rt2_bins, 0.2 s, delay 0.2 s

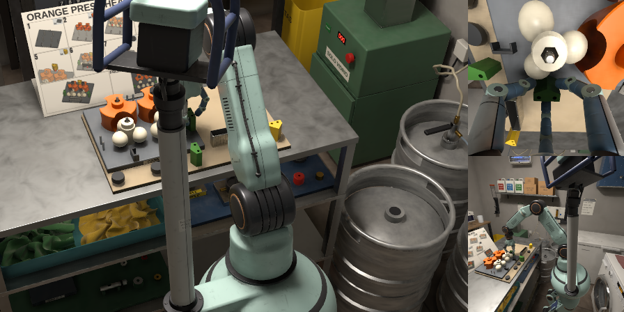R 490 -18 76, 0 -5 -100, 88 -48 2, 38, tips 0 -27 146, 22 13 146, -25 15 146. Base. Camera -1016 544 1444, 66 -31 -69, -39 -92 4

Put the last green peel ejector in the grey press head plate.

0 128 128 139 128 128 128 186 128 128 129 129 128 129 128 128 128 128 128 128
